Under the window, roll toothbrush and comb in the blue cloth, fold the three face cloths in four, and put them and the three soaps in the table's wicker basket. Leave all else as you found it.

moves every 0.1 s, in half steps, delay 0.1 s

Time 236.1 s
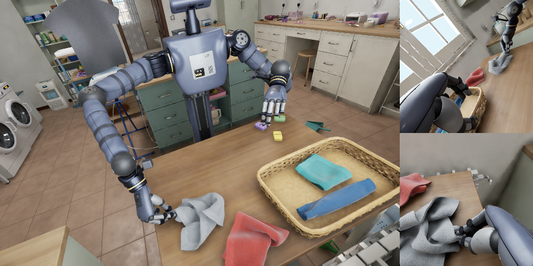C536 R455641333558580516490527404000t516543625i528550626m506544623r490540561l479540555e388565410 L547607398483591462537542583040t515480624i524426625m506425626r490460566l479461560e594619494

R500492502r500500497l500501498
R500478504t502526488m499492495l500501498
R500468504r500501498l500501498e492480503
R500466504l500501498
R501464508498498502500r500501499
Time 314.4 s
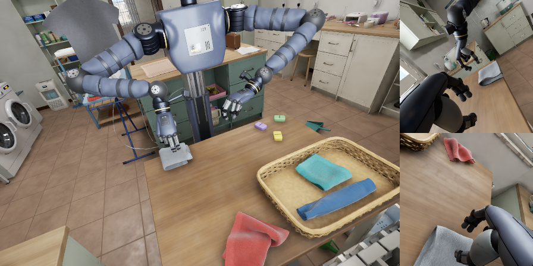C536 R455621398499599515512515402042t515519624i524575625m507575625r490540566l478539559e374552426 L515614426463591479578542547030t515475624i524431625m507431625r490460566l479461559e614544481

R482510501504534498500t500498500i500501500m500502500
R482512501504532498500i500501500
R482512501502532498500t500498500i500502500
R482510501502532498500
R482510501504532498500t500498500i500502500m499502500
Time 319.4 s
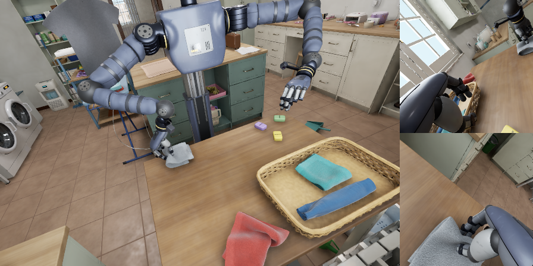C536 R442640402524597509410526464011t515528626i524554626m507555627r490540566l479539560e379563425 L572606417469588464558547566030t515475624i524431625m507431625r490460566l479461559e623535513

Rt501516496i498493497m499492496r500500499l500500499
Rt502527492i497490496m499489494r500500497l500500497
Rt503535487i496487494m498486491l501500497
Rr500500497
Rt503532488r500500497l501501497
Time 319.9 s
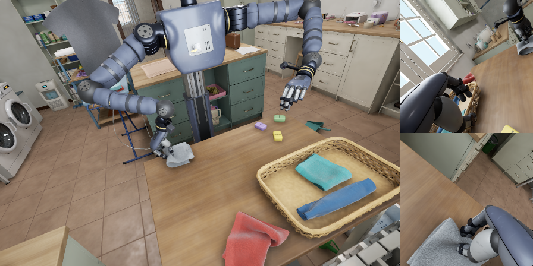C536 R442640402524597509410526464006t515531625i525551626m509552626r490540564l479539557e379563425 L572606417469588464558547566030t515475624i524431625m507431625r490460566l479461559e623535513

hold
Rm496485492r500500497
R502492500500500502500t503532488r500500497l500500498
R506478502500500506500l500500498
R510468503498500506500r500501497l500500498
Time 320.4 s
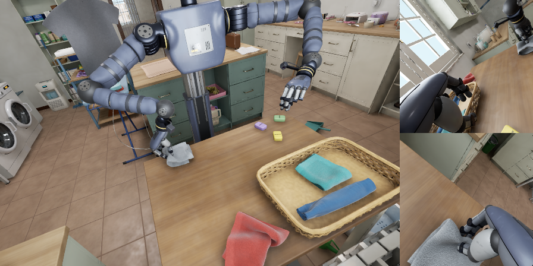C536 R442639402523597509410525464004t514531625i526550625m504551626r491540559l479540554e380563424 L572606417469588464558547566030t515475624i524431625m507431625r490460566l479461559e623535513

R512466503498500506500t504531488l500501498
R514466505497500508500r499501498
R518462507495500510500r499501499
R522460507495498510500l500501499
R524462508495498510500r500502499
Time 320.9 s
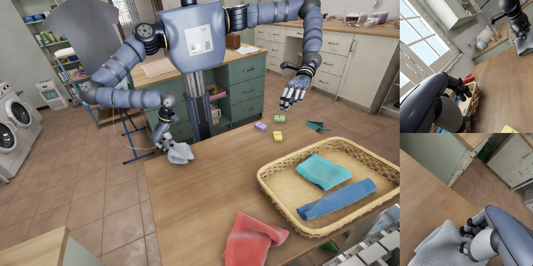C536 R446629403516599506409517463004t514532625i526550625m503551626r490541557l479541551e385565420 L572606417469588464558547566030t515475624i524431625m507431625r490460566l479461559e623535513

R524462508497498510500e536496470
R524462508497498510500e541466455
R526462504495494510500e543450449
R526464498495488510500e541448453
R526466496497482508500e539456462
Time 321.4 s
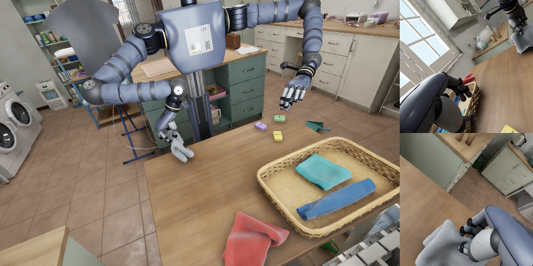C536 R452619405507600503409508459004t514532625i526550625m503552627r490543556l478542551e395557409 L572606417469588464558547566030t515475624i524431625m507431625r490460566l479461559e623535513

R526464496498480506500e540452467
R526464498497480508500e538454468
R526464498497480508500e540456473
R536474494498476506500e548454473
R551486489496472504500m502485491e560452472
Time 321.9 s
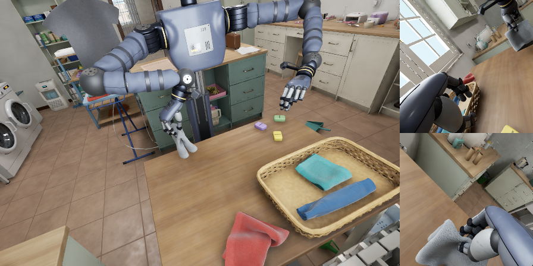C536 R459610404500600500418500442004t515532625i526550626m503552627r490543556l478542551e406544401 L572606417469588464558547566030t515475624i524431625m507431625r490460566l479461559e623535513

R559494484496470504500e568456474
R561496484496470504500e563468480
R559498484496470502500i494486494e555482488
R559496486496470502500e551490491
R559496486494470502500e547488491
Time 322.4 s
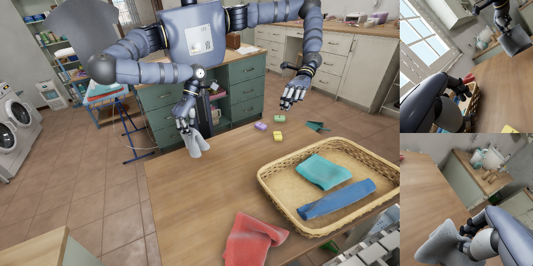C536 R475608399497600496437495422004t516533625i526551626m505552627r490543556l478542551e422537396 L572607417469588464558547566030t515475624i524431625m507431625r490460566l479461559e623535513

R559496486494470502500
R559496484496470502500
R559496484496470502500
R559498486496470502500
R559496486496470502500
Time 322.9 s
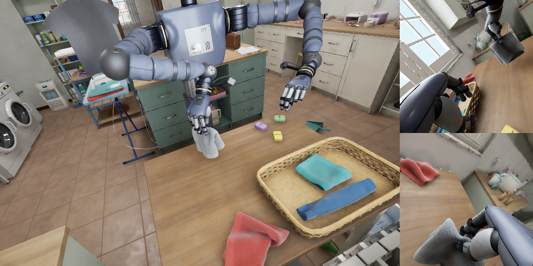C536 R491608395497600491461490408004t517533625i525551626m505551626r490543556l478542551e433534395 L572606417469588464558547566030t515475624i524431625m507431625r490460566l479461559e623535513

R557496486494470502500
R557496484494470502500e532482500
R543496489496478502500
R520498495
hold
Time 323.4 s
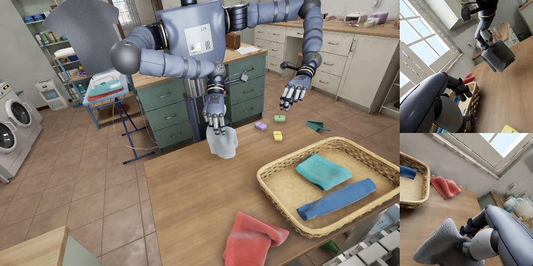C536 R504607391497599486484486402003t518533625i525552626m505551626r490543556l478542551e441532395 L572607417469588464558547566030t515475624i524431625m507431625r490460566l479461559e623535513

R498500500500498498500
hold
hold
hold
R500498500
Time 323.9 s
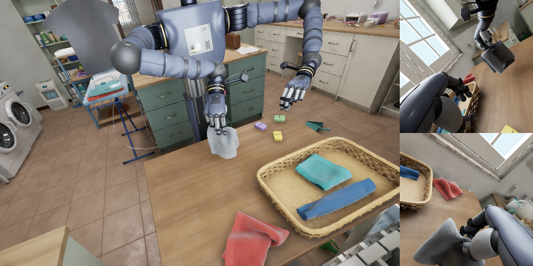C536 R504607391498599486484486402003t518533625i525552626m505551626r490543556l478542551e440532395 L572606417469588464558547566030t515475624i524431625m507431625r490460566l479461559e623535513

Re500504500 L500498500e502502500
Re498506500 Le502504502
R500498502e496508502 Le502508506
Re494508500 Le499508508
R500498500e494514502 Le499512508
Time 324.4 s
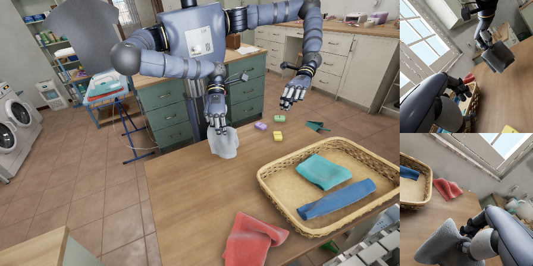C536 R504607391498599486484486402003t518533625i525552626m505551626r490543556l478542551e439534395 L572607417469588464558547566030t515475624i524431625m507431625r490460566l479461559e623537514

Re494514502 Le499512508
Re494518502 Le499516510
Re494516502 Le499514510
Re494516502 Le497514508
Re494516504 Le497516508
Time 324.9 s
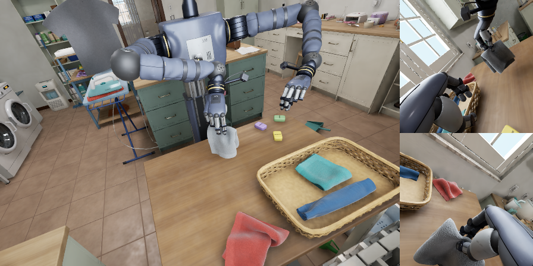C536 R504606391498599486484486402003t518533625i525552626m505551626r490543556l478542551e437538396 L572606417470588464558547566030t515475624i524431625m507431625r490460566l479461559e623540517

Re494518504 Le497518510
Re494518504 Le497518510
R500500500e494516504 Le497516510
Re496516504 Le497516508
Re496514504 Le498514506
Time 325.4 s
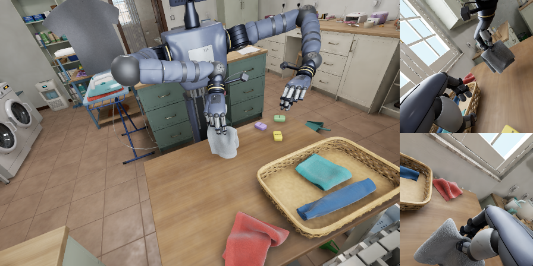C536 R504607391498599486484486402003t518533625i525551626m505551626r490543556l478542551e436542397 L572606417469588464558547567030t515475624i524431625m507431625r490460566l479461559e622545519

R500500500e498510502 L500502500e498510504
Re498508502 Le498506502
hold
hold
hold
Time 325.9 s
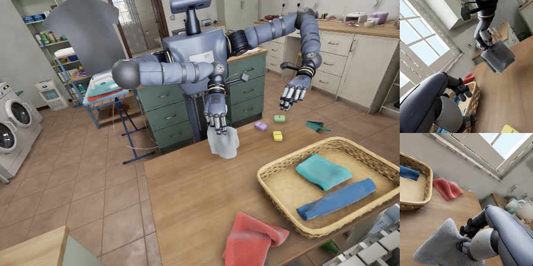C536 R504606391498599486484486402003t518533625i525551626m505551626r490543556l478542551e435544397 L572607417469588464558547566030t515475624i524431625m507431625r490460566l479461559e621547520

hold
R526506496500490500500
R555510492502478500500
R567510488502474500500 L500500500
R567508488502474500500
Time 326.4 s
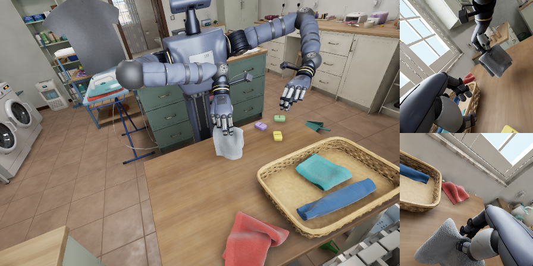C536 R514608390499599487496487401003t518533625i525551626m505551626r490543556l478542551e440545397 L572607417469588464558547566030t515475624i524431625m507431625r490460566l479461559e621547520

R565510488502474500500e530502502
R565510488502474498500
R565508488502474498500
R563508488502474500500
R557510484502476500500
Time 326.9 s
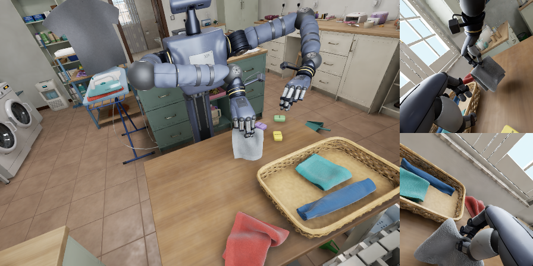C536 R531611386501599490520490403003t519533625i525552626m505550626r490543556l478542551e448547397 L572606417469588464558547566030t515475624i524431625m507431625r490460566l479461559e621547520

R549510479502478498500
R546510477502480498500
R542510477502482500500e520506503
R530510474502490500500
R520506467504496500500
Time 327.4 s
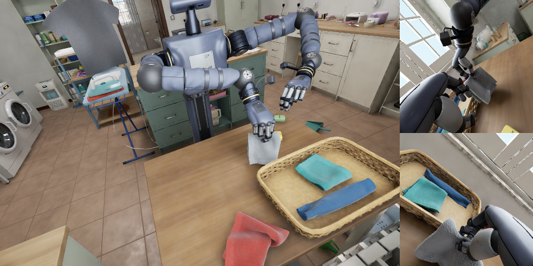C536 R543613380502600492535492407003t519532625i525552626m505550626r490543556l478542551e454550398 L572607417469588464558547566030t515475624i524431625m507431625r490460566l479461559e621547520

R514506465
R512504465504500500500
R512504465504500500500
R512506465504500500500
R512508465504500502500
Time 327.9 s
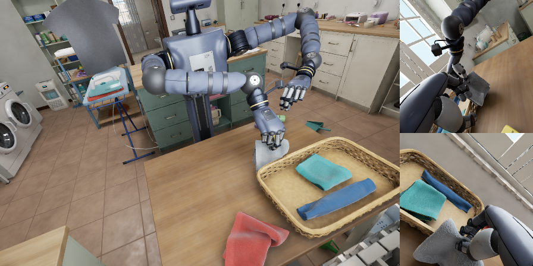C536 R547615371501600497536496407003t519532625i525551626m505550626r490543556l478542551e457554398 L572606417469588464558547566030t515475624i524431625m507431625r490460566l479461559e621547520

R512510465e518504505
R512512465502500500500
R512512465502500500500
R514512465502500500500
R514512463502500500500
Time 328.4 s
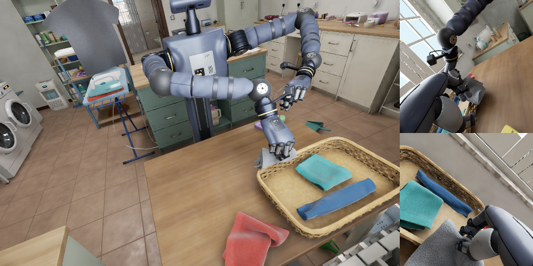C536 R550618361500600499536499407003t519532625i525551626m505550626r490543556l478542551e462557400 L572607417469588464558547566030t515475624i524431625m507431625r490460566l479461559e621547520

R512514469
R508518474
R508516476
R508518476
R509518479
